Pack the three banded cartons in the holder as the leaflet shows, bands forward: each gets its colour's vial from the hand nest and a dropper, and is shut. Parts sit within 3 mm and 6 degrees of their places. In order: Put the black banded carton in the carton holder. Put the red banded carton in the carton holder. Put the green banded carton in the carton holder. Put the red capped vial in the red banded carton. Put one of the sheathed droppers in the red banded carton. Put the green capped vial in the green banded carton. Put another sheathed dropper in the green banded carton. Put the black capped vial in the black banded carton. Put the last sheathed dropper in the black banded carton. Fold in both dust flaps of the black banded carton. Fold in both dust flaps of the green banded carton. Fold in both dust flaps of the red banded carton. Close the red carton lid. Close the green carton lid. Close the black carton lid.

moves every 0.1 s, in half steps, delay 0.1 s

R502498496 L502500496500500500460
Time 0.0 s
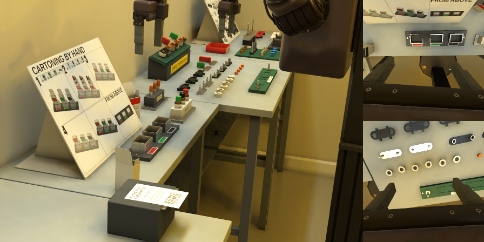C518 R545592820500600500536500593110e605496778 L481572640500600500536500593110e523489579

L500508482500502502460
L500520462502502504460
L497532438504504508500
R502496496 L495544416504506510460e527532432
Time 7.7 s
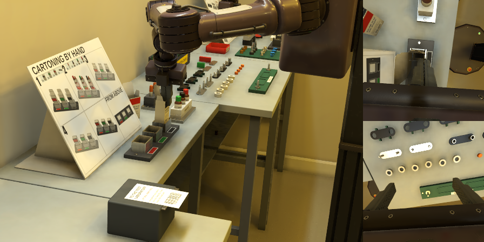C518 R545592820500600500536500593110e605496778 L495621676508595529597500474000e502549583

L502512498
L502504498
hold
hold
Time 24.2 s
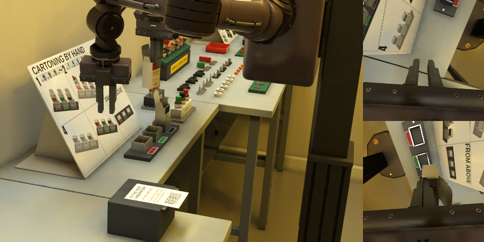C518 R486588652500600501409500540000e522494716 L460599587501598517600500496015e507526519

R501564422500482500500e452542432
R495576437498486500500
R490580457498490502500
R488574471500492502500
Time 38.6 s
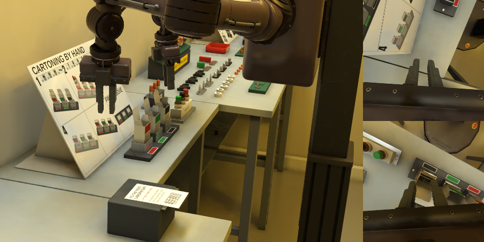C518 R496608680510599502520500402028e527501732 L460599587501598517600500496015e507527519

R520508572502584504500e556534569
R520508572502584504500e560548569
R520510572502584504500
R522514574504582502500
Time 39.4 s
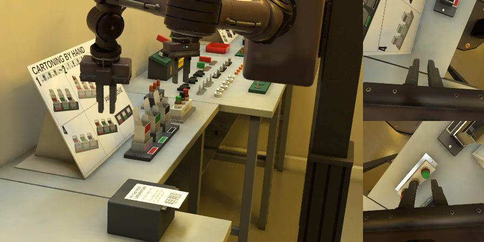C518 R504613713502600496411500455028e556517759 L460599587501598517600500496015e507527519

R518516566504574500500e547526516
R517516560504566500500e539522511
R512512543504548500500e524514506
R508508527502530500500
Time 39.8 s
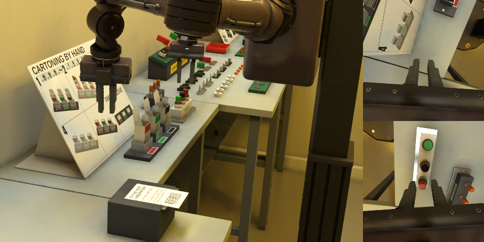C518 R508617729500600499401500515028e569524763 L460599587501598517600500496015e507527519

R505502512502514500500
R504500502502504500500
hold
hold
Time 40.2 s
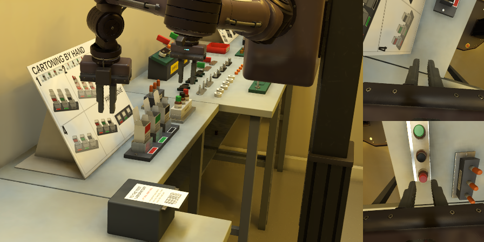C518 R508618731500600500403500525028e570524763 L460599587501598517600500496015e507527519

hold
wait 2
R500500498
hold
R502498498
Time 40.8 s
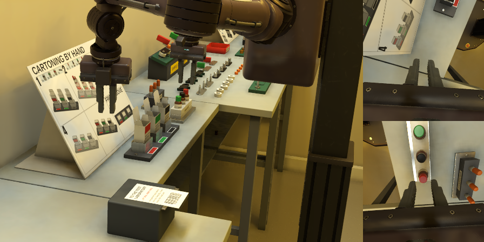C518 R508618731500600500403500525028e570524763 L460599587501598517600500496015e507527519

hold
hold
R502516498500502500500
R502532498
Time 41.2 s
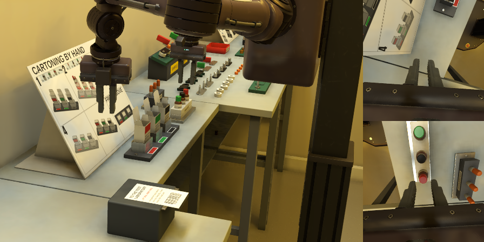C518 R508619731499600500403499525028e570524763 L460599587501598517600500496015e507527519

R504532500e490512501
R502522500e492516501
R502510500
hold
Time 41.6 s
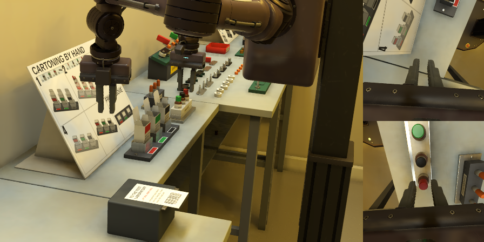C518 R508625731500600500403500526028e568527764 L460599587501598517600500496015e507527519

hold
R502500498500500500484
hold
hold
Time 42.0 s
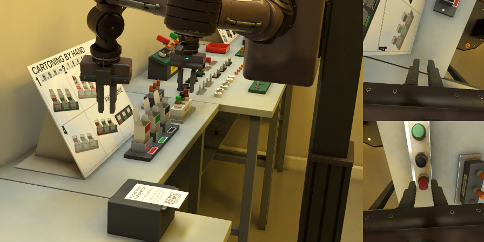C518 R508625731500600500403500526028e568527764 L460599587501598517600500496015e507527519

Re496508500
hold
hold
hold
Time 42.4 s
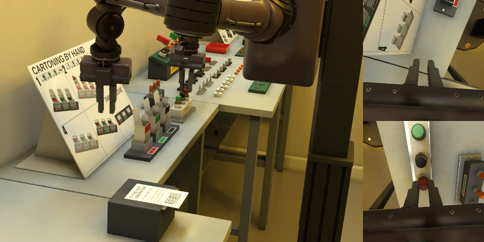C518 R508625731500600500403500526017e568528764 L460599587501598517600500496015e507527519

hold
R502472500
R502442498
R507418491
R510410477
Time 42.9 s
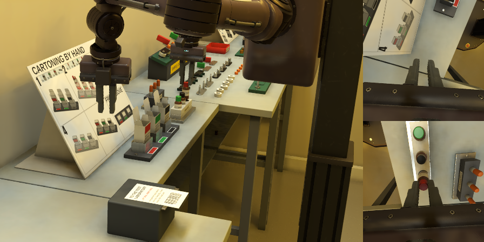C518 R509614730499600500403499526017e571527764 L460599587501599517600500496015e507527519

R511428447
R507452416e455450486
R501472400e432434474
R493482397
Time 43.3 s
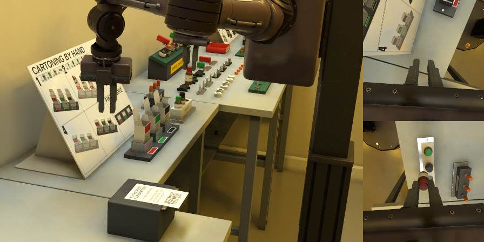C518 R510603717499600501403499526017e568521762 L461599587501599517600500496015e507527519

R487488396
R481492394
R477494396e403468441
R475496397e407472434
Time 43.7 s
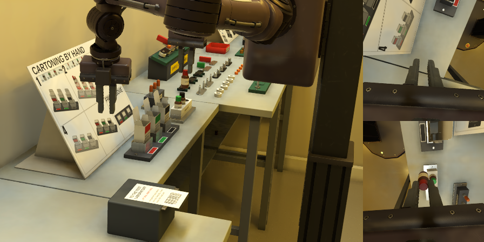C518 R506600694500600501403500526017e548510754 L460599587501599517600500496015e507527519

R475498397e412482428
R473500397e418490423
R471500399e425496419
R468500403e433500418
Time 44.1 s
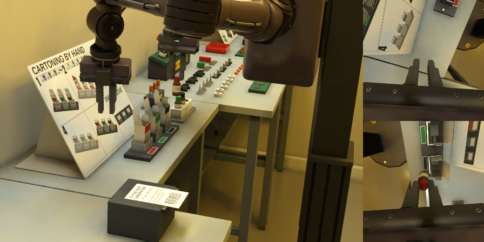C518 R499600671500600501403500526017e528505737 L460600587501598517600500496015e507527519

R466502405e441502415
R464502407e449506411
R460502406e456508410
R456504410e464510409
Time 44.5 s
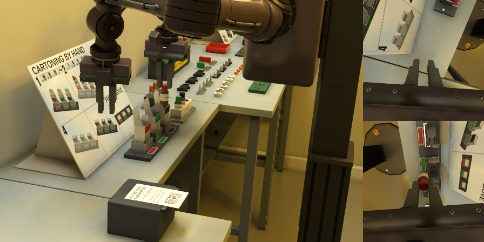C518 R491601649500600501403500526017e515506717 L460599587501598517600500496015e507527519

R455508422e473512415
R457508438e480514428
R465506459e488510449
R478504476
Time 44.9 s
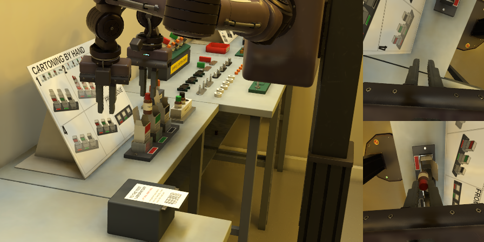C518 R481603632501600500403500526017e509508699 L460599586501598517600500496015e507527519

R491500491
hold
hold
hold
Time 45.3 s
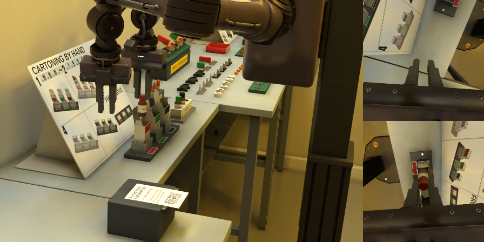C518 R478603630500600500403500526017e508509695 L460599587501598517600500496015e507527519

R502500500
hold
R504508502
R504524502
R502536500500500502500
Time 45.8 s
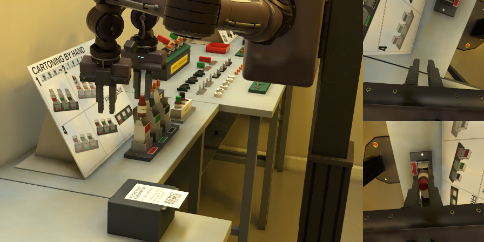C518 R478604630500600500403500526017e508509694 L460599587501598517600500496015e507527519

R502538500
R502538500
R502538502
R504536502
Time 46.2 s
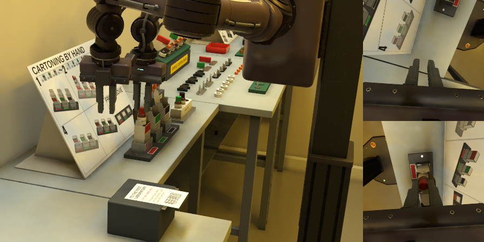C518 R478613630499600500403499526017e506514693 L460599587501598517600500496015e507527519

R504528502
R504520502500500500510
R502508500500500500503
hold
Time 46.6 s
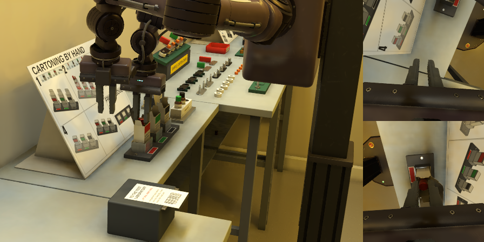C518 R478619630499600500403499526017e505518693 L460599587501598517600500496015e507527519

hold
hold
R504500502
hold
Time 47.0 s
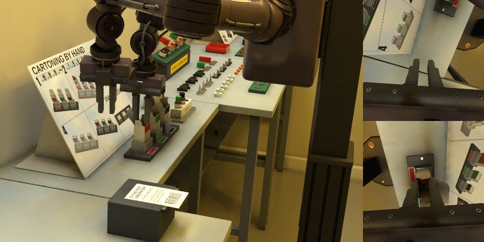C518 R478620630499600500403499526020e505518692 L460599587501598517600500496015e507527519

hold
hold
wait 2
R504498504
hold
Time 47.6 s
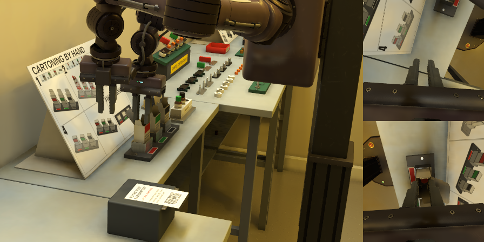C518 R478620630499600500403499526020e505518693 L460599587501598517600500496015e507527519

hold
hold
R502470502e506478501
R503444508500500500503
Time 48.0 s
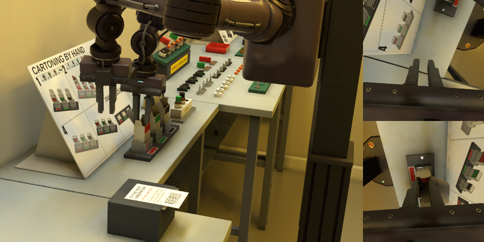C518 R479620630499600500403499526020e505518693 L460599587501598517600500496015e507527519

R503440538
R504450575
R503470599
R503488609e527484583
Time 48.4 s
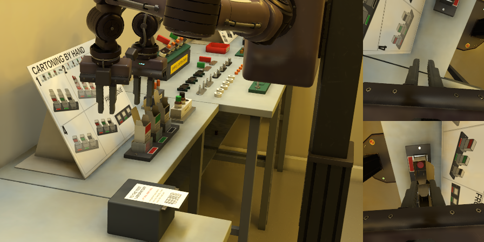C518 R479608638499600500403499526023e508511702 L460599586501598517600500496015e507527519

R503496609e531488579
R503498607e536494575
R505502607e540498574
R505502609e542500570
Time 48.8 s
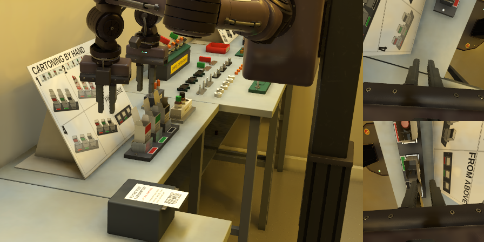C518 R479607663499600500403499526023e516508721 L460600587501598517600500496015e507527519

R503506609e544502566
R503510609500502500500e545504558
R503512609e544506552
R503512607e542508546
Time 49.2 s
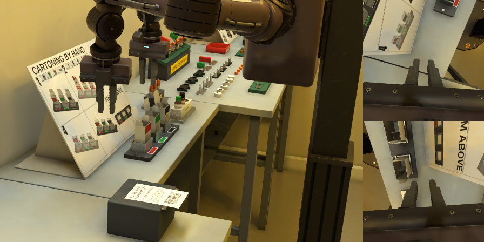C518 R479608687499600500404500526023e526508736 L460599587501598517600500496015e507527519

R503514607e542514544
R503518607e540532546
R503522609
R503524607e531534533
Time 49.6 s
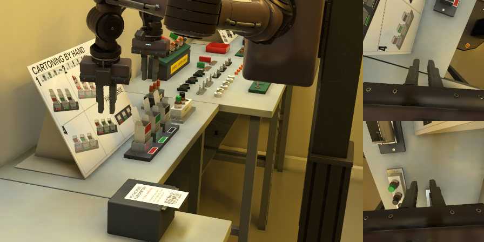C518 R479612710500600500404500526023e537512748 L460599587501598517600500496015e507527519

R504522597e528534529
R503520585500500500500
R503514560
R503508536
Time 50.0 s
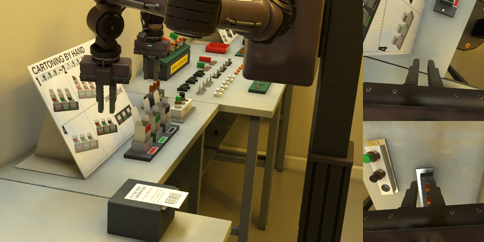C518 R479617732500600499404500526023e544518754 L460599587501598517600500496015e507527519

R503502516
hold
hold
hold
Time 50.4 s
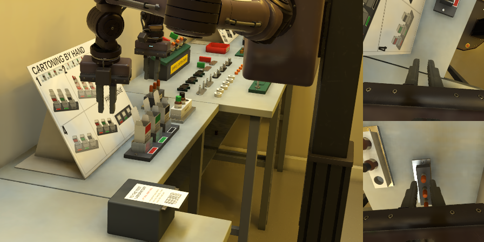C518 R479618737500600500404500526023e545519755 L460599587501598517600500496015e507527519

hold
hold
R500498498
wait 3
R504518500
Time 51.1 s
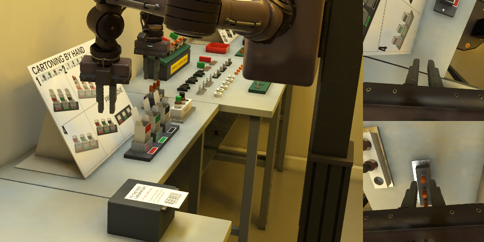C518 R479618737500600500404500526023e545519755 L460599587501598517600500496015e507527519

R504534500e488530501
R502534500e488532501
R502524500
R502510500
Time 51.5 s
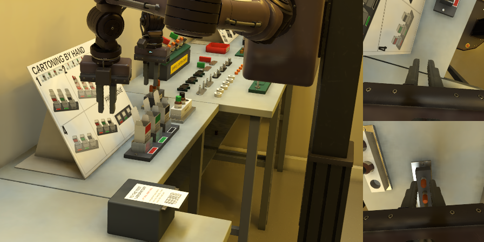C518 R479624737500600500404500526023e544524756 L460599587501598517600500496015e507527519

hold
hold
R502500498500500500486
hold
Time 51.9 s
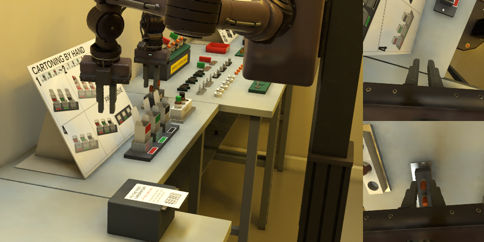C518 R479625737500600500404500526023e544524756 L460599587501598517600500496015e507527519

R502500500
hold
hold
hold
hold
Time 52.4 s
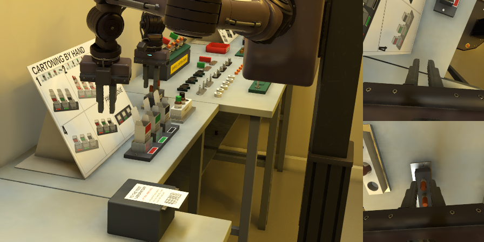C518 R479626737500600500404500526023e544524756 L460599587501598517600500496015e507527519

hold
hold
hold
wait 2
R502472500
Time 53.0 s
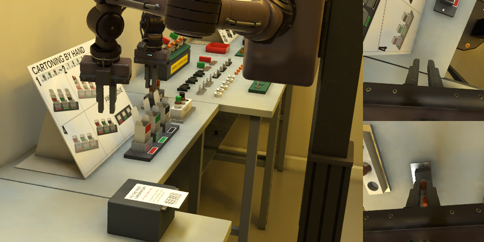C518 R479626737500600500404500526011e544524756 L460599587501598517600500496015e507527519

R504444496
R510422483
R515416467
R521428444
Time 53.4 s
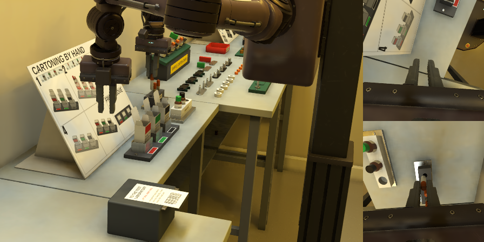C518 R480613734500600500404500526011e547521756 L460599587501598517600500496015e507527519

R529446420e491468485
R532460410e486458479
R534466407e482462476
R530470404e476464472
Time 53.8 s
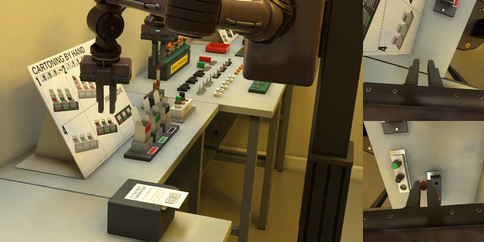C518 R486601717500600500404500527011e547513754 L460599587501598517600500496015e507527519

R526474404e469460465
R523478402e459468460
R517484399e451480458
R511490399e444486451
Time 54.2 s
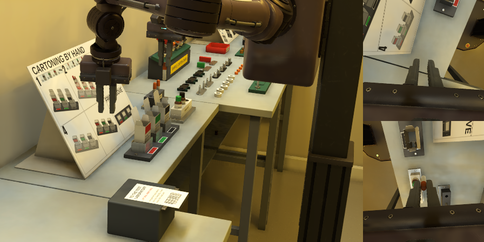C518 R491596695500600500404500527011e541505747 L460599587501598517600500496015e507527519

R505492400e441488445
R499498400e437494436
R493504399e436500428
R487510400e438504422
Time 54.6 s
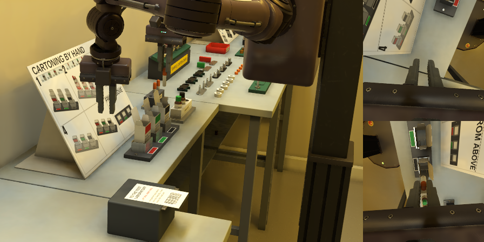C518 R491595672500600500404500527011e528502735 L460599587501598517600500496015e507526519

R480514402e443508417
R476520406e447514415
R472522409e453518414
R471522419
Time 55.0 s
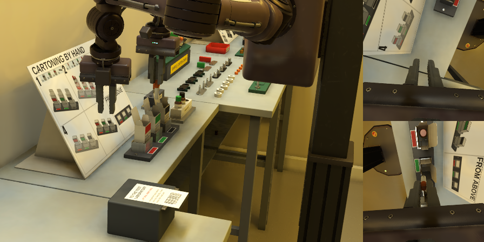C518 R486599650500600500404500527011e516503716 L460599587501598517600500496015e507527519

R476522430
R482516450
R488508471
R495502490
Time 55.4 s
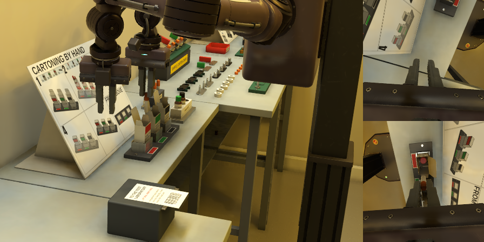C518 R480603636500600500404500527011e509508701 L460599586501598517600500496015e507527519

hold
hold
hold
hold
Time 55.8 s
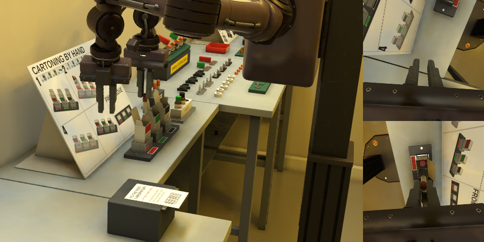C518 R480604635500600500404500526011e509508699 L460599587501598517600500496015e507527519

hold
hold
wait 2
R506516503502500500500
R506534503502500502500
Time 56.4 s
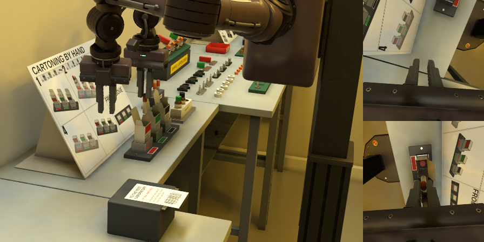C518 R480604635500600500404500526011e509508699 L460599587501598517600500496015e507527519

R504542500502500502500
R504540500
R504540502e493516489
R504538502e493516489
